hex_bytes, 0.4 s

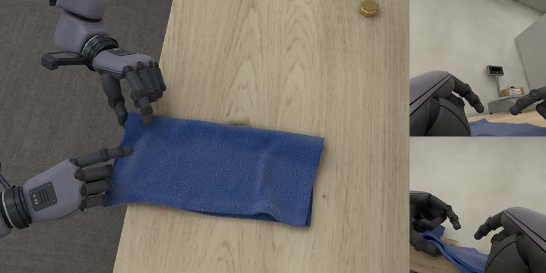R -166 913 535, 75 49 45, 58 -81 -8, 58, tips 15 -3 125, 25 96 125, 5 43 74, -11 40 66, -27 38 60. L -122 886 606, 33 46 -82, -61 77 19, 31, tips 15 -14 125, 23 -77 126, 5 -43 75, -11 -40 66, -27 -38 60. Base. Camera 918, -2 84 55, 100 2 0

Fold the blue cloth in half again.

7EA82380B7CE8267E37157FF8328007F37B18008008008008008008008008008008027FD7FB7F8806800AC98008008008008008008007F3804800800800800800800800800800
